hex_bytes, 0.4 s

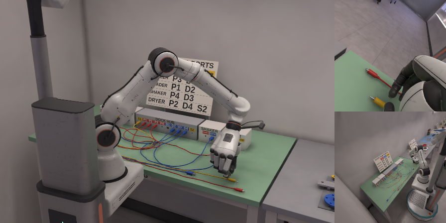R 256 804 1382, 0 100 0, -50 0 -86, 2, tips 25 49 154, 26 83 155, 9 62 103, -14 57 93, -30 56 83. Base. Camera 831, 0 35 94, 100 1 0

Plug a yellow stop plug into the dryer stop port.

87480492D800800800F697FA7E680F7FC81D8117F47FF8118008008007FC7F3802800800800
